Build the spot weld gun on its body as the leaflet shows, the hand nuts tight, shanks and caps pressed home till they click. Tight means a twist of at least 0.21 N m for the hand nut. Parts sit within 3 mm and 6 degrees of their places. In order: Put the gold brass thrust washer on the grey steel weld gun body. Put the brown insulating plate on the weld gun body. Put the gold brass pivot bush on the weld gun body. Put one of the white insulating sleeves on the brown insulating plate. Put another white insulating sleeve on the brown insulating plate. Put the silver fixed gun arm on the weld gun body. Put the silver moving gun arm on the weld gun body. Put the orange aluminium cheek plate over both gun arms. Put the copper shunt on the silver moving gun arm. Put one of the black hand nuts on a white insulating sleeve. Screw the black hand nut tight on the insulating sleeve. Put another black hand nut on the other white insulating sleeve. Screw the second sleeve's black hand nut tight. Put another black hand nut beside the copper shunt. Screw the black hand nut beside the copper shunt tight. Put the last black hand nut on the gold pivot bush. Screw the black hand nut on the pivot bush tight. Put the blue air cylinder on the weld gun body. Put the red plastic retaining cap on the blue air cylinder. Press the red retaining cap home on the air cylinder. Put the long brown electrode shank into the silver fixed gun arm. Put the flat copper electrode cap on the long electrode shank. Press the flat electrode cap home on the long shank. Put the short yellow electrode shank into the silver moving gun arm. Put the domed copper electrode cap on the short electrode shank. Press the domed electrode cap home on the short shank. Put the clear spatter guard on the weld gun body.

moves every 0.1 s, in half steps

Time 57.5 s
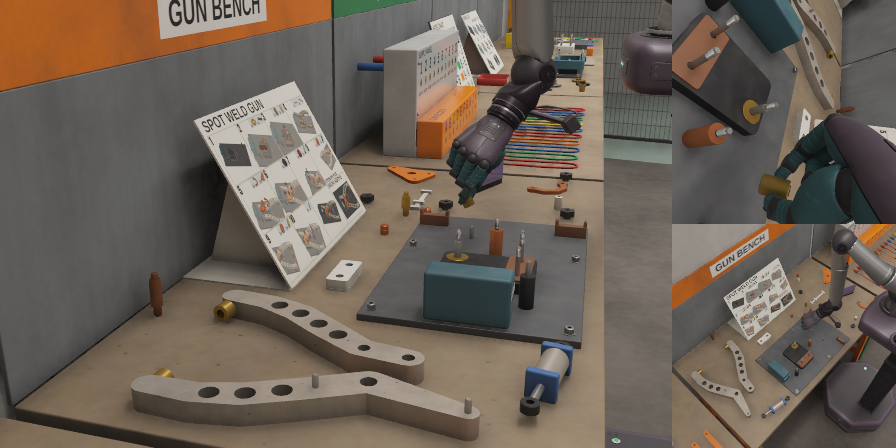C518 R556589566465590524447502415007t516530624i516559625m507545565r490542558l478541552e581453585

R485480419526502544500m500500498r500501498
R486480417527502543500
R486482417527502543500
R487488420525502542500
R489498425524502539500
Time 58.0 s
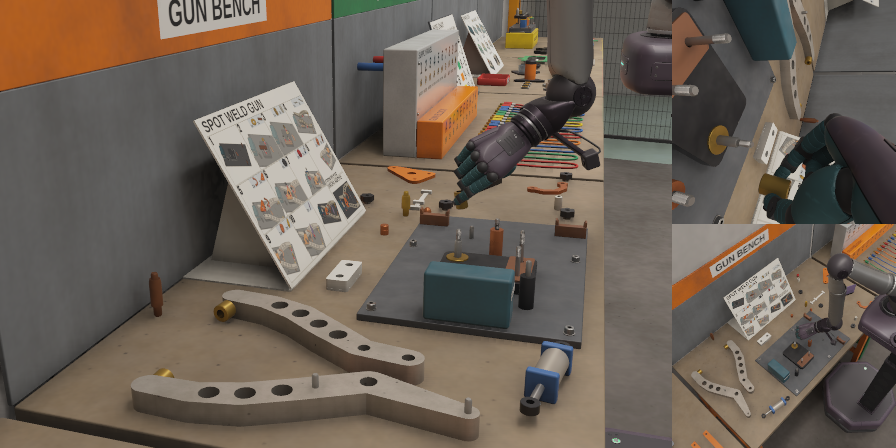C518 R552585552443573538446501416006t516531624i516559625m507545563r490543556l478542551e588458556

R492512440520502533500
R494532458514502524500
R499538478t500507498i501493498
R500530489504500506500t500504499i501496499m500500501
R502514496i500496499m500500502r500499501l500500501
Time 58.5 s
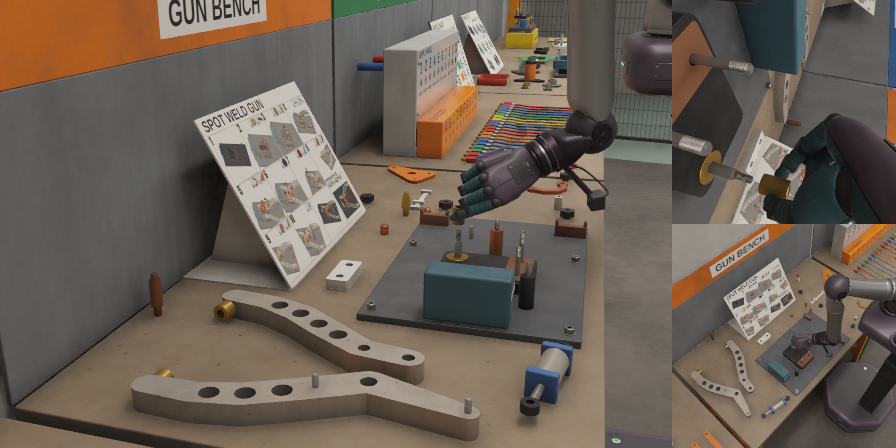C518 R550589542432557546444501417007t516530624i516559625m507545563r490543556l478542551e591469543

Rr500499502
Rm500500502l501499502
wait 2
R501500503
R502500505
R502502505
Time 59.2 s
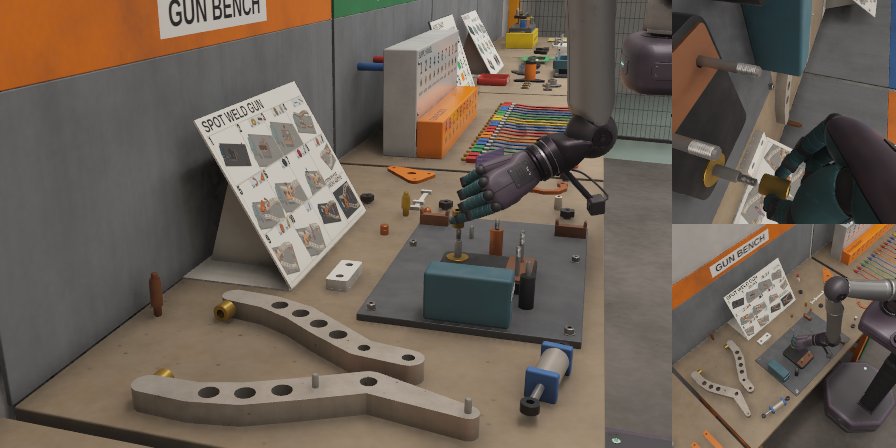C518 R550590542432556546445501417007t516530624i516560625m507545565r490542558l479541553e591470542

R502502505
R501508503
R502514501
R502522501
R502526501
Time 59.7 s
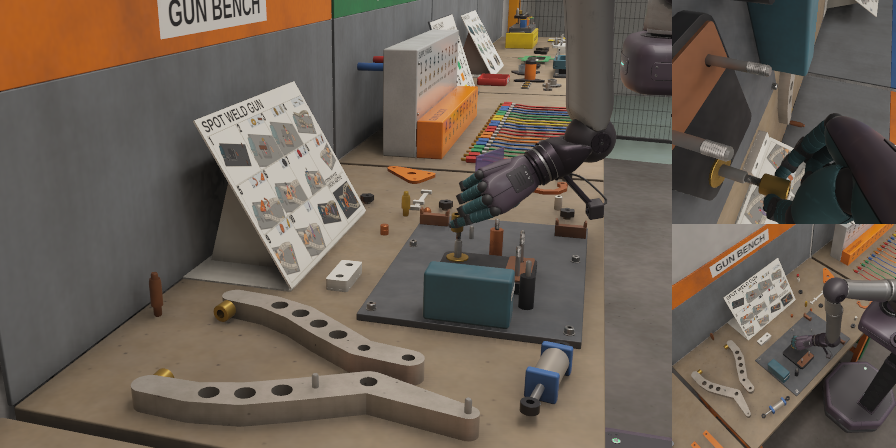C518 R550592542432557546445501417007t516530624i516560625m507545565r490542558l479541553e590473542

R502528501
R502530501
R502534501498500499500
R504540502
R502538501t501506499i501494498
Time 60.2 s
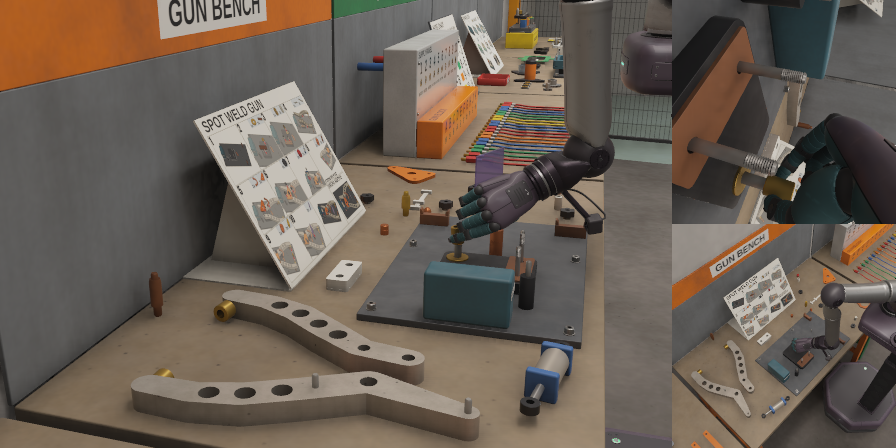C518 R550599542432557546444501417007t516530624i516560625m507545565r490542558l479541553e589479540

R502528501t500505499i501495499r500500501
Rm500499501
R501506503t500507498
Rt500506499i500497499
hold
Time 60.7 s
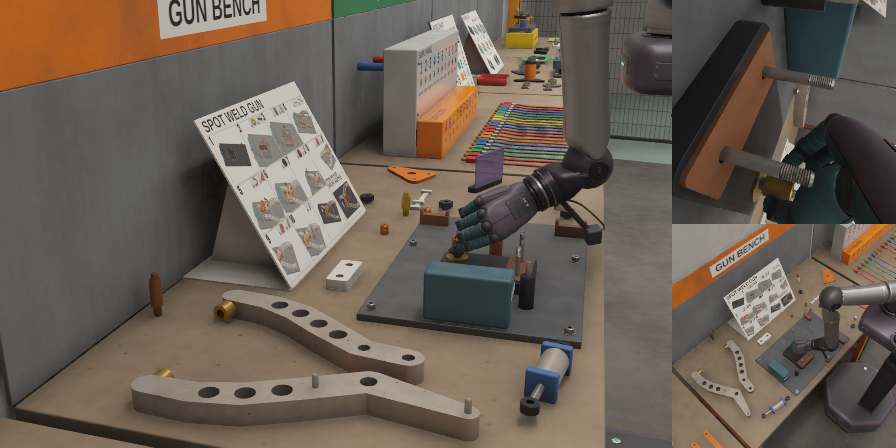C518 R550603542432557546445501417007t516529624i516559625m507544566r490542559l479541553e588483540

Rt500507498i500495498
Rt500508498i501494498m500501499r500500499l500500499
Rt500510497i501492497m500501498r500500498l500501499
R500504500t500511497i501491497l500501498
R502506501t501512497i502490497m500500498r499501498
R502506501t500511497i501492497
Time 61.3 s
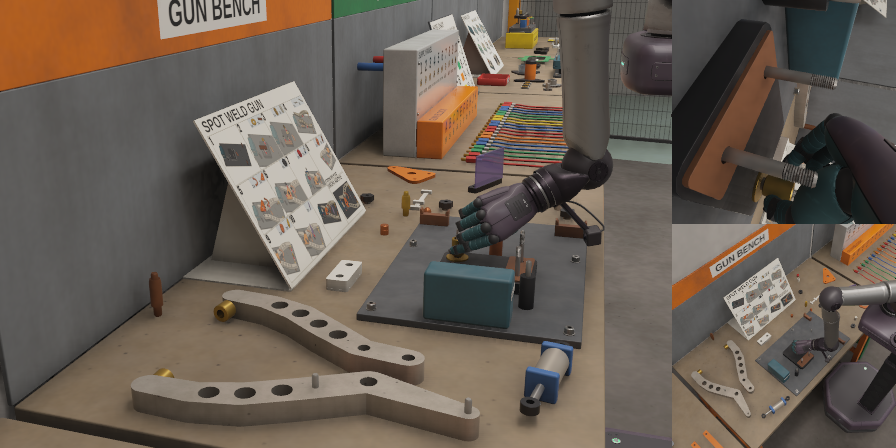C518 R550603542432557546444501417007t516530624i516558625m507545565r490542557l478541552e588484540

Rt501512497i502490497
Rt501508498i501494498m500501499r500500499
Rt500505499i500497499r501500500
Rm500500501r500499501l500500501
Rm499499502r500499502
Rt500504499i500497499
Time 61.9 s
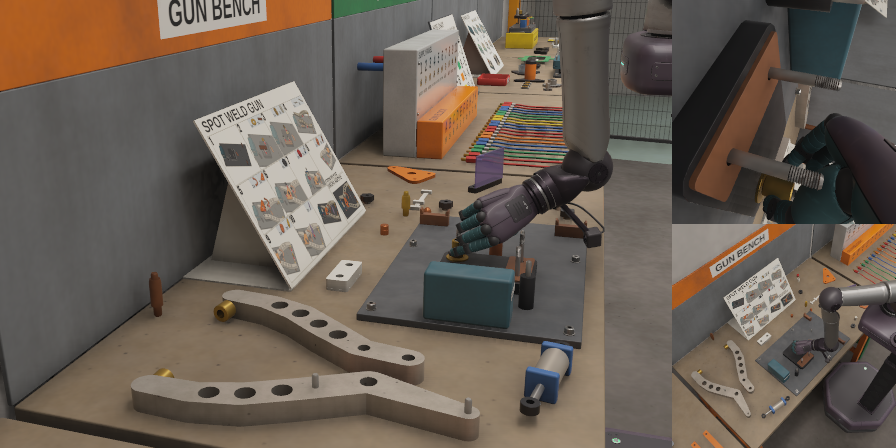C518 R550604542432557546445501417008t516529624i516559625m506545564r490542558l478541552e588484540

Rt500502500i500499500m500500499r500501499
Rt500499500i500501500l500500499
Rt500497500i499503500
Rt500495500i499505500m500501499
Rt500492500i500510500m500498503r500499502l500500501
Rt500496500i500509500m500499507r500497504l501497503
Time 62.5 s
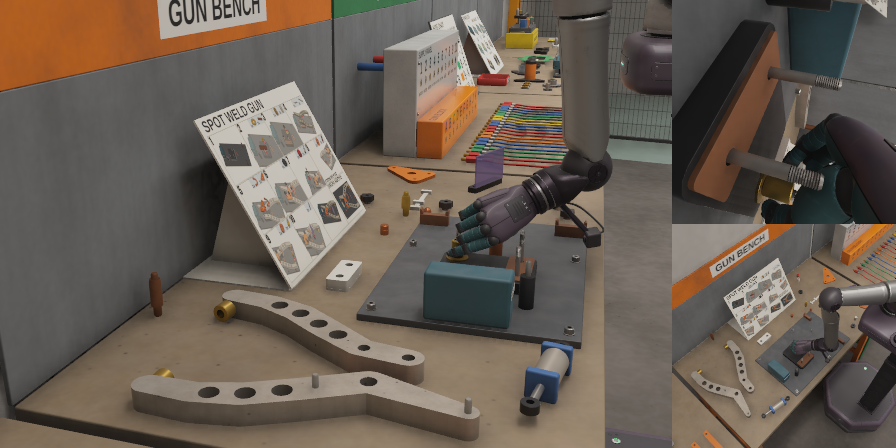C518 R550604542432557546445501417016t516524625i515565625m507545563r490543557l478542551e588484540

Rm500499505r500498506l501498505
Rm499500506r500499504l501499503
Rm499500505l501500502
Rr500500502l500500502
Rr500500502
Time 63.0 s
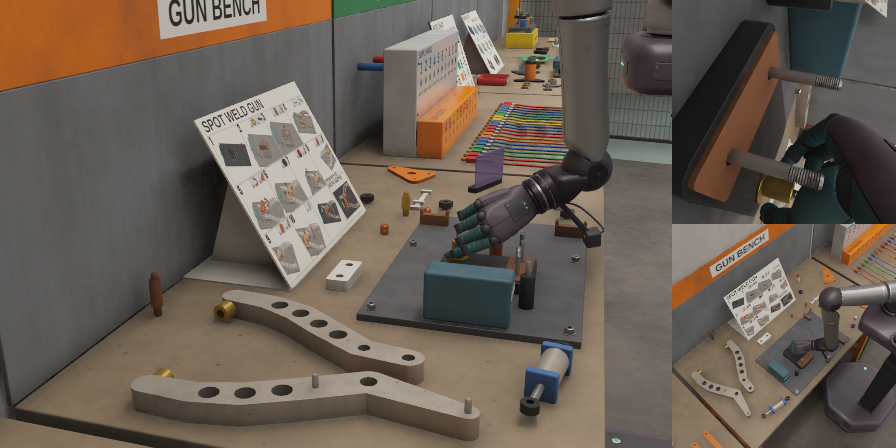C518 R550604542432557546445501417020t516522624i515571625m506543573r490541563l478539557e588484540

Rt499501500m500500501r500500502l500500502
Rm500500501r500500502
Rl501500502
R502494501
R502484501r500500501
R502466501
R502446501
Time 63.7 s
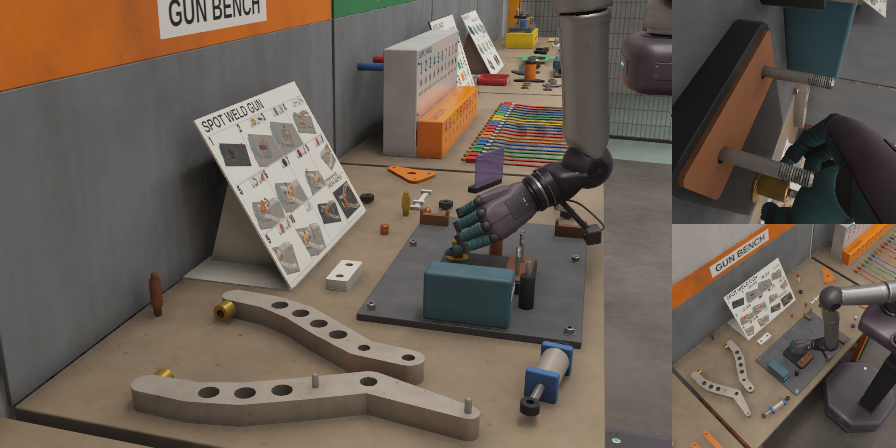C518 R550602542432557546445501417019t515523624i515571625m506543574r490541566l479539560e588482540

R503436503
R503436503
R503452503
R502472501
hold
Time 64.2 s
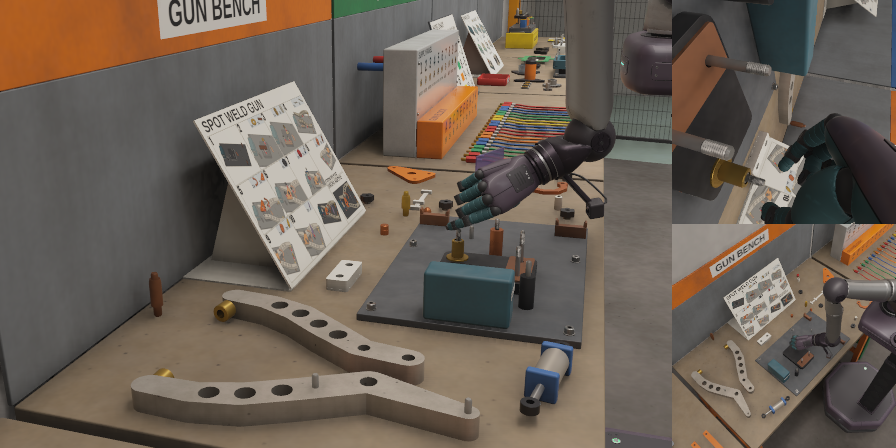C518 R550592543432557546445501417019t515523624i515571625m506543574r490541566l479539560e590472542

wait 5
R503498503
hold
hold
hold
hold
Rt500496501i500505502m500500505
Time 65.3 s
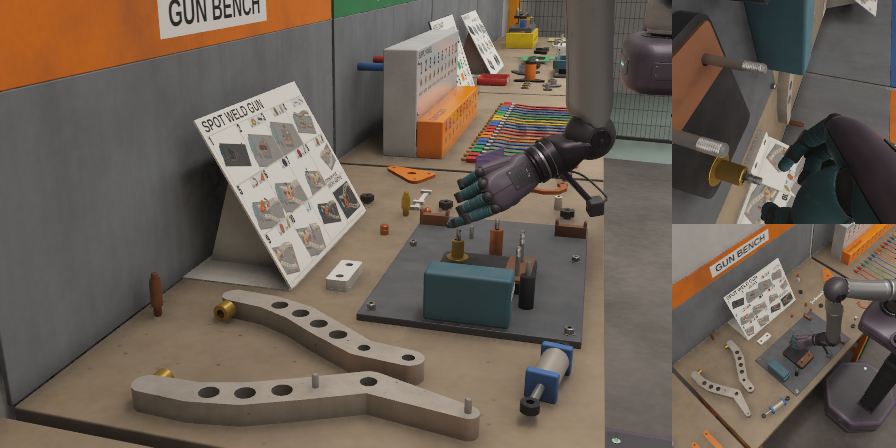C518 R550591543432557546445501417019t515523624i515571625m506543574r490541566l479539560e590471542

Rt500486502i502513502m499505523
Rt500474501i505525501m499527544
Rt501472498i507528497m499552544
Rt501478496i505520497m501552527
Ri504510497m501536508
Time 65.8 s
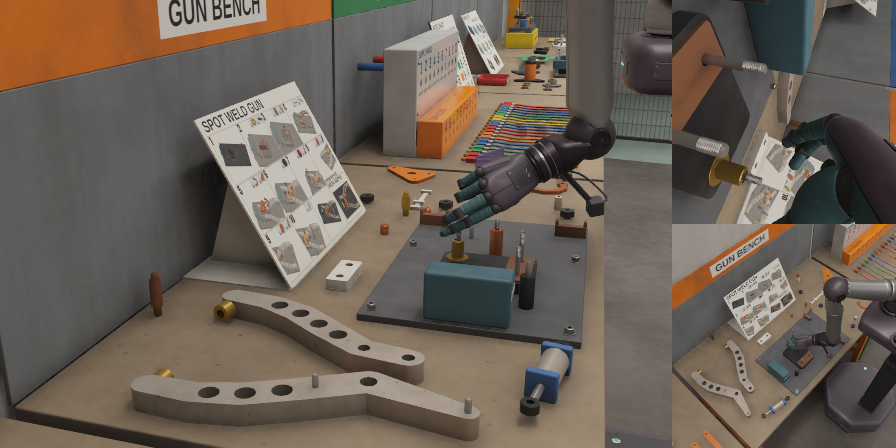C518 R550591543432557546445501417079t515496625i521600626m505578623r490541566l479539560e590471542

Rm501519500
hold
Rt500502501i501500500m501500500
R504488506t499518502i500490500m500488500
R506470511501498498500t500517502m500488500
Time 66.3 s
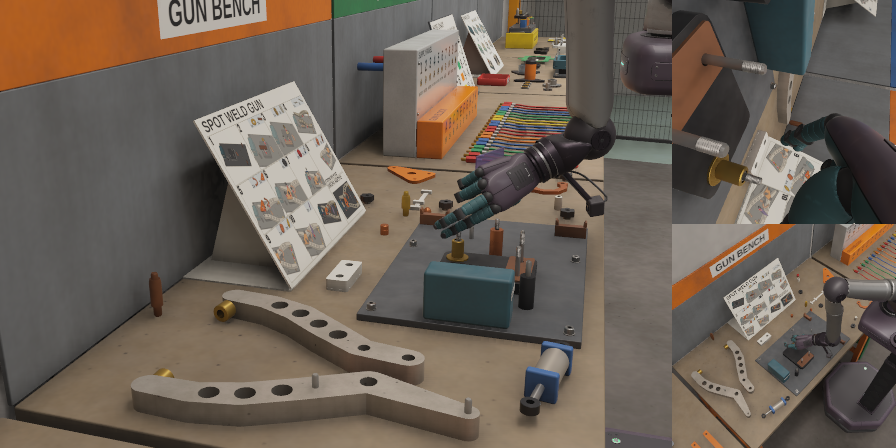C518 R550591543432557546445501417096t515489623i524601626m506604625r490541566l479539560e590471542

R510462531499494493500t500513500i500492499m500488500e496452533
R516466553497490488500t500508499i500492499m500488500e486448551
R524480585495484481500t500510500i500489500m500488500e470454574
R532492610494480473500t500514500i500488500m500488500
R542500628493476466500t500512500i500488500m500488500
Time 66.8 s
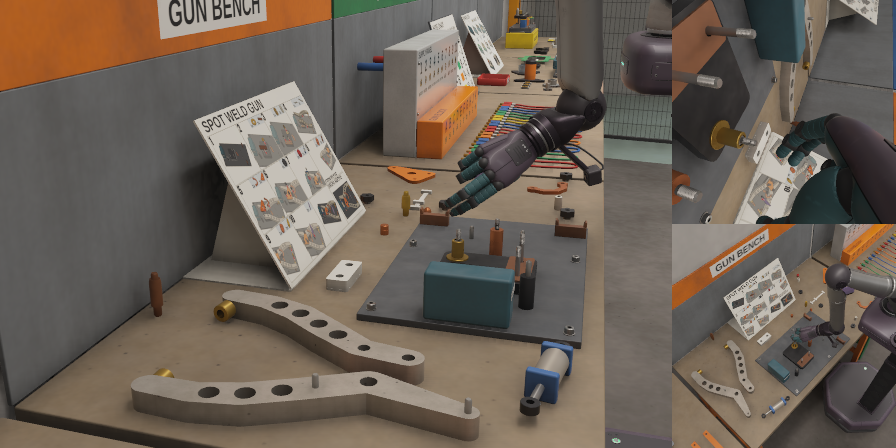C518 R553586554434564540452504413054t515513625i523582626m506582625r490541566l479539560e587462553

R551504636492474464500t500509500i500489500m500489500
R562506637493474462500t500500499i500498500m500498500
R573506633493474462500t500507499i500496499m500496499r500500498l500500498
R582506626493474462500t500501500i500498500m500498500r500499500l500499500
R591506621491472461500t500507499i500494499m500494499r500500499l500500499
